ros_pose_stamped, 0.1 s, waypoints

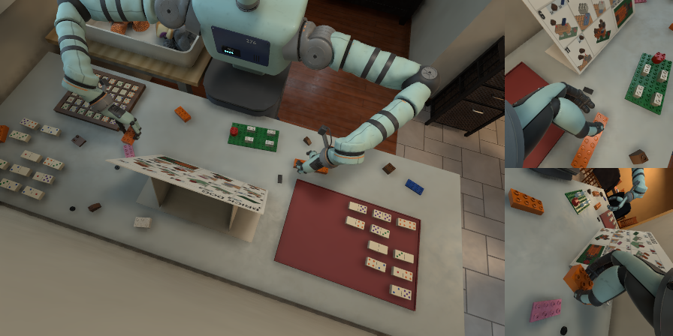R 475 -276 850, 26 -1 -97, 2 100 -1, 27, tips 13 19 104, 18 58 105, 3 59 105. L 368 306 842, -60 -20 -77, -77 40 50, 28, tips 13 -19 104, 18 -59 105, 4 -60 105. Base. Camera 777 199 1597, -39 -6 -92, -30 95 6
right_pose: {position: {x: 0.4746, y: -0.2757, z: 0.8501}, orientation: {x: 0.007, y: 0.992, z: -0.005, w: 0.129}}
right_gripper: {position: 0.0265}
right_thumb: {thumb_x: 0.0129, thumb_y: 0.0192, thumb_z: 0.1042}
right_index: {index_x: 0.0179, index_y: 0.0580, index_z: 0.1052}
right_middle: {middle_x: 0.0034, middle_y: 0.0586, middle_z: 0.1055}
left_pose: {position: {x: 0.3683, y: 0.3065, z: 0.8423}, orientation: {x: 0.541, y: -0.771, z: -0.097, w: 0.323}}
left_gripper: {position: 0.0282}
left_thumb: {thumb_x: 0.0125, thumb_y: -0.0187, thumb_z: 0.1043}
left_index: {index_x: 0.0178, index_y: -0.0594, index_z: 0.1052}
left_middle: {middle_x: 0.0036, middle_y: -0.0597, middle_z: 0.1050}
base: {forward: 0.0000, left: 0.0000, turn_left: 0.000}

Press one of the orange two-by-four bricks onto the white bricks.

right_pose: {position: {x: 0.4243, y: -0.2418, z: 0.8529}, orientation: {x: -0.005, y: 0.992, z: 0.001, w: 0.122}}
right_gripper: {position: 0.0118}
right_thumb: {thumb_x: 0.0146, thumb_y: 0.0354, thumb_z: 0.0998}
right_index: {index_x: 0.0174, index_y: 0.0471, index_z: 0.1023}
right_middle: {middle_x: 0.0035, middle_y: 0.0529, middle_z: 0.1039}
left_pose: {position: {x: 0.3684, y: 0.3064, z: 0.8424}, orientation: {x: 0.542, y: -0.769, z: -0.098, w: 0.324}}
left_gripper: {position: 0.0277}
left_thumb: {thumb_x: 0.0126, thumb_y: -0.0185, thumb_z: 0.1043}
left_index: {index_x: 0.0178, index_y: -0.0588, index_z: 0.1052}
left_middle: {middle_x: 0.0037, middle_y: -0.0591, middle_z: 0.1049}
base: {forward: 0.0006, left: -0.0008, turn_left: 0.000}
